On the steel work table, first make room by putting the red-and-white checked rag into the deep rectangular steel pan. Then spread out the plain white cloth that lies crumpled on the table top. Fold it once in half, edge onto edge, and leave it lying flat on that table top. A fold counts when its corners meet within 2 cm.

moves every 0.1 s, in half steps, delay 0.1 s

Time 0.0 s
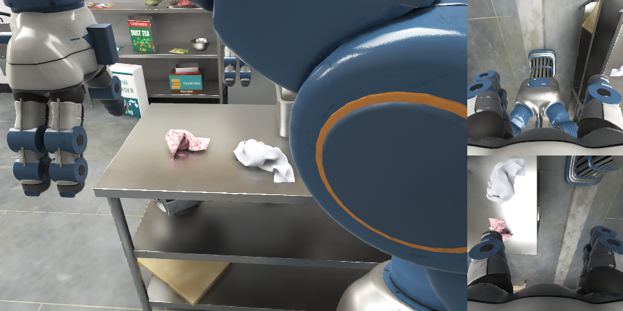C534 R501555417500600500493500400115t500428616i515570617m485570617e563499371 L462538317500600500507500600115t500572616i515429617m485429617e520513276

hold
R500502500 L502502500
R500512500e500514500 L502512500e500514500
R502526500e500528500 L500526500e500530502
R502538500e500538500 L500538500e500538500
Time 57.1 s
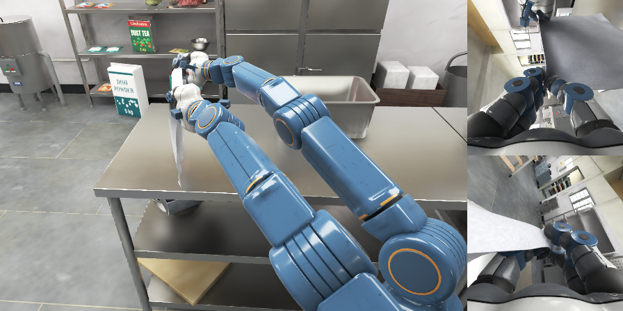C534 R454585499420515558519415548000t500494610i517508614m484507613e534580399 L464579424450514586507599488000t500513617i516492620m485490620e524579308

hold
hold
hold
hold
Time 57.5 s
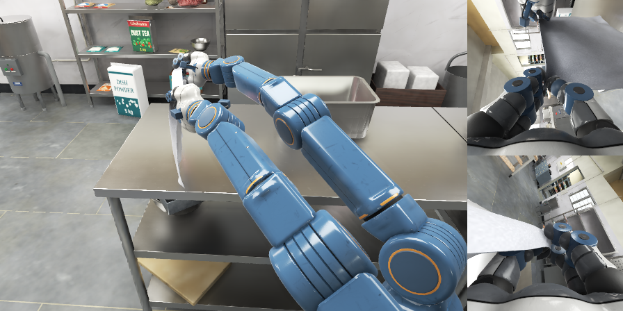C534 R454585499420515558519415548000t500494610i517508614m484507613e534580399 L464579424450514586507599488000t500513617i516492620m485490620e524579308

hold
hold
hold
hold
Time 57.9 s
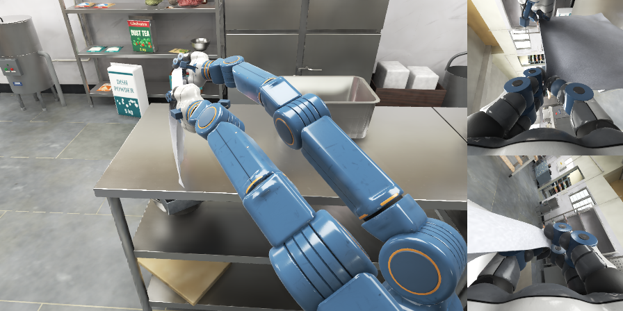C534 R454585499420515558519415548000t500494610i517508614m484507613e534580399 L464579424450514586507599488000t500513617i516492620m485490620e524579308

hold
hold
hold
hold
hold
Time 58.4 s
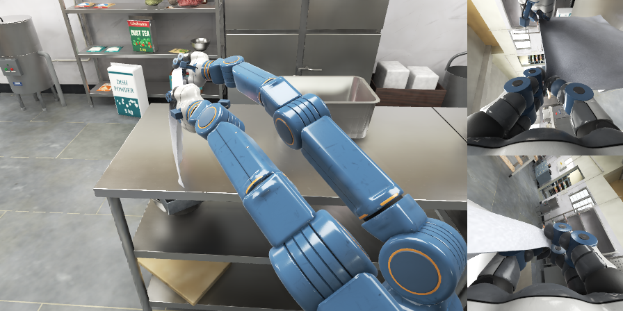C534 R454585499420515558519415548000t500494610i517508614m484507613e534580399 L464579424450514586507599488000t500513617i516492620m485490620e524579308

hold
R516506501498500491500 L514506501493500495500
R532516502497502483500 L530514504488500489500
R548522505496502477500 L546520505482502486500
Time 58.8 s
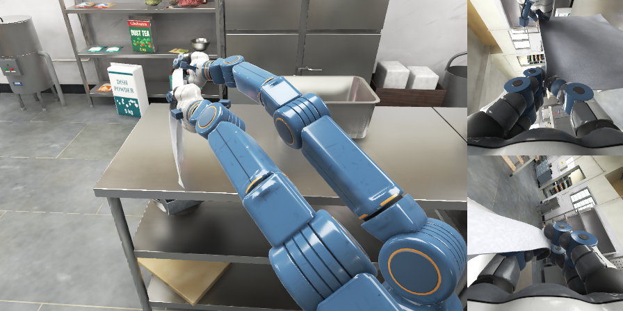C534 R456586499421518558516414549000t500494610i517508614m484507613e534579399 L465579425451516585509599486000t500513617i516492620m485490620e524579308

R558528505494502470500 L556526507479504484500
R560534506494502468500 L558532507477502481500
R558538505494502468500 L558536507479502482500
R558542507492502470500 L557542509485502485500
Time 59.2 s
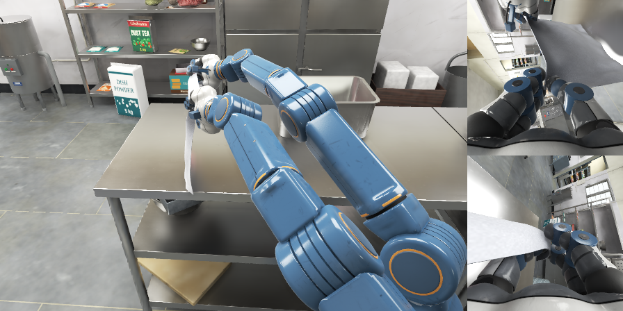C534 R467592500427536559499414552000t500494610i517508614m484507613e536574397 L476585426455535582520594472000t500513617i516492620m485490620e526578309

R558546507491500472500e499506504 L553550508490502490500
R552554506494500480500 L549556508493500493500
R546556507496500489500 L546562505495500495500
R546556507499500494500 L544564505
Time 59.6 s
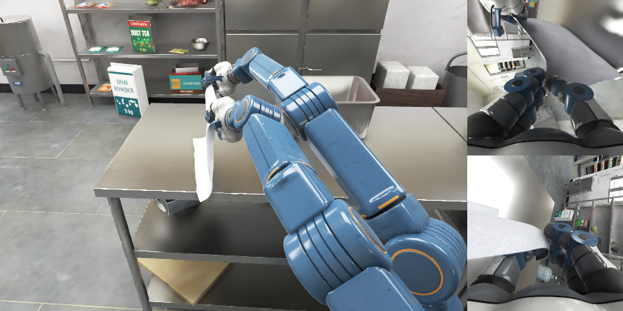C534 R479602502436552556483419556000t500495610i517507614m484507613e537573397 L488596428459546579528589463000t500513617i516492620m485491620e529576310

R544556507501500496500 L544562507500500498500
R544550505506500491500 L552560506503498495500
R550548506511500484500 L560558506508498491500e527488509
R552546504514500482500 L566556507509498487500e530492512
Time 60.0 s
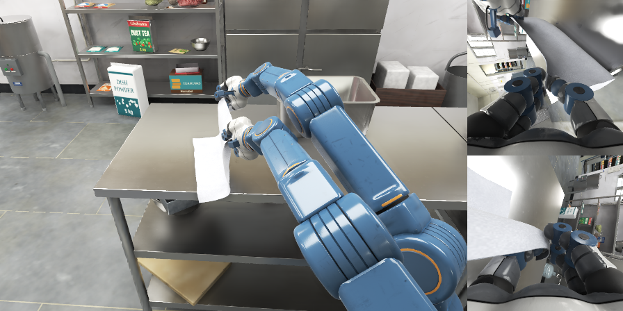C534 R489615503439555557479419555000t500495610i517507614m484507613e540572398 L498610430460547579531588463000t500513617i516492620m485491620e532574311

R552546504512500482500 L566554507509496487500e531498516
R552546506512500482500 L566554509511496488500e523506517
R552546506512500482500 L566556509511496488500e502524513
R550544504512500482500 L564552506509496487500e486536511
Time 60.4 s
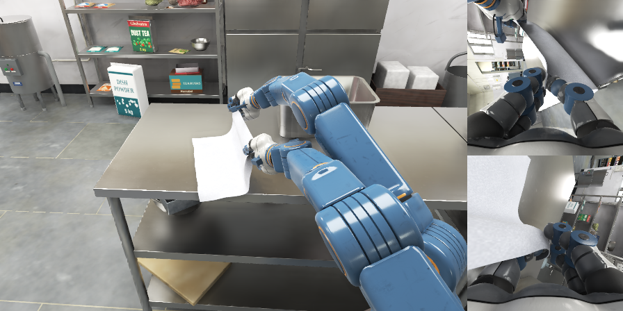C534 R501625505447557563467418547000t500495610i517507614m484507613e542570398 L513623432462544582539587471000t500513617i516492620m485491620e538574314

R546544503511500484500 L558548505508496489500e486538511
R542542502509500487500 L554544507506498491500e493536515
R542542504506500491500 L552544506504498491500e495540515
R540542504505500493500 L548542505504496491500e497542514
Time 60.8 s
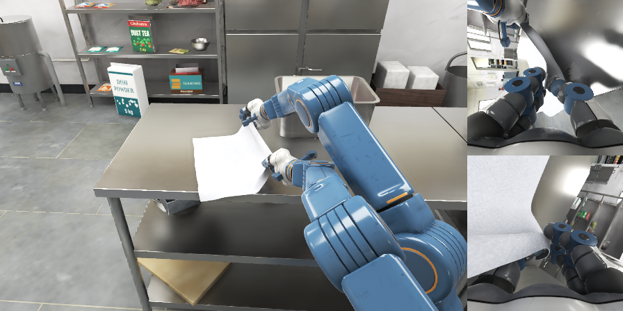C534 R511635505454558567458419540000t500495610i517507613m484507613e544570399 L526634433464542583547585477000t500513617i516492620m485491620e536582317

R540540502505500493500 L546542505504498493500e499542514
R536534501504500493500 L542536504504498493500e502536513
R530530502503502495500 L534528503503498495500e502532511
R516518501503502496500 L520516502
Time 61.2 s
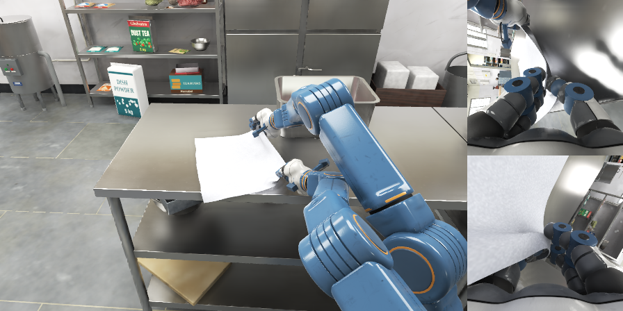C534 R520644506457558569453420537000t500495610i517507613m484507613e546573402 L536643434465542583553583480000t500513617i515492620m485491620e536591320

L506506499500500498500
hold
hold
hold
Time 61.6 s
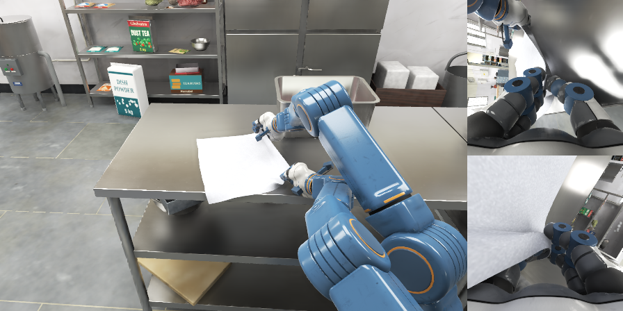C534 R522646506458557570452420537000t500495610i517507613m484507613e546574402 L539645435465542583554582481000t500513617i515492620m484491620e536593321

hold
R498498500
hold
R498500500
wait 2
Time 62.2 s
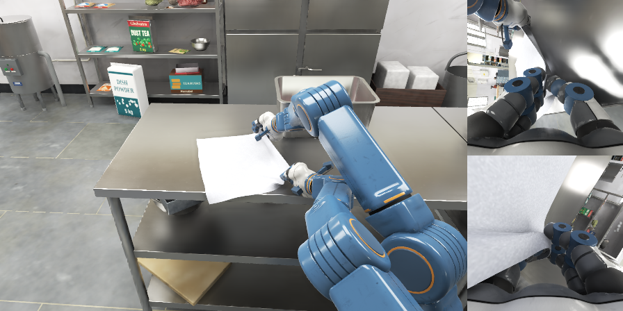C534 R522646506458558570452420537000t500495610i517507613m484507613e545574402 L539645435465542583554582481000t500513617i515492620m484491620e536593321

hold
hold
hold
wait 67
Lt500480484i499521486
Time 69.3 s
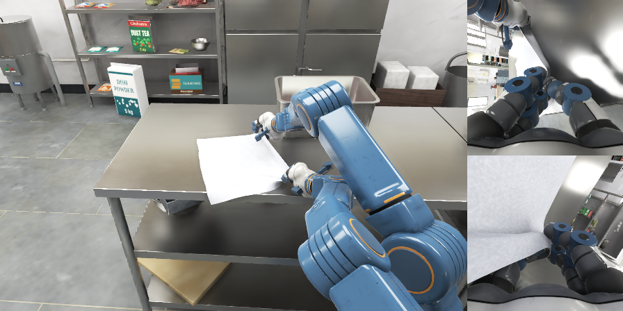C534 R522646506458558570452420537000t500495610i517507613m484507613e545574402 L539645435465542583554582481000t500505612i519494619m483501615e536593321

Lt500485488
Lt500485489i493519486
Lm503509493
Lt500486489
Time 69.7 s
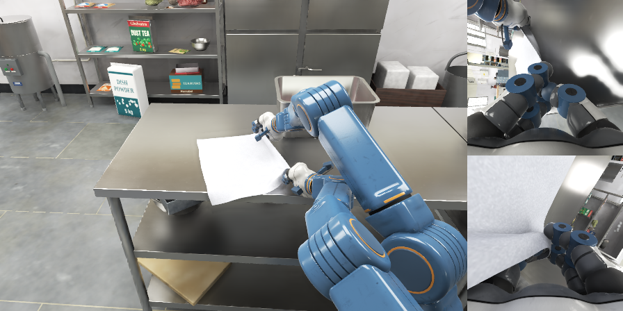C534 R522646506458558570452420537000t500495610i517507613m484507613e545574402 L539645435465542583554582481000t500498610i524501614m481505612e536593321

Li491512491m504510492
Lt500487489m504511491
Li493505496
Li495502498
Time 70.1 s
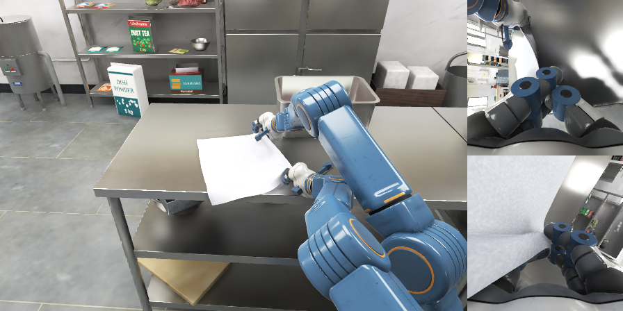C534 R522646506458558570452420537000t500495610i517507613m484507613e545574402 L539645435465542583554582481000t500493607i520511607m480506612e536593321

hold
hold
Lt500492492
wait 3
Le490514500
Le478530498
Le474540497
